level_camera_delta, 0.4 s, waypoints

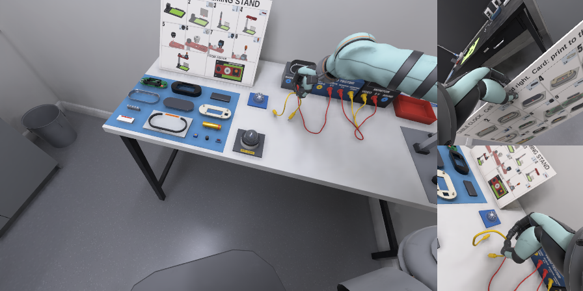R 259 388 475, -4 100 -1, -21 0 98, 0, tips 14 29 91, 17 39 91, 6 37 58. L -563 550 -432, 1 100 0, 97 -1 24, 0, tips 14 -38 104, 22 -47 105, 1 -48 105. Base. Head -14 46. Camera 1318, 3 82 57, 100 -4 0

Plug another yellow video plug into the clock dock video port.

R487551448500499500500t501502499i501497499m500500500 L500499500t503474486i495517492m502510495 B500500500
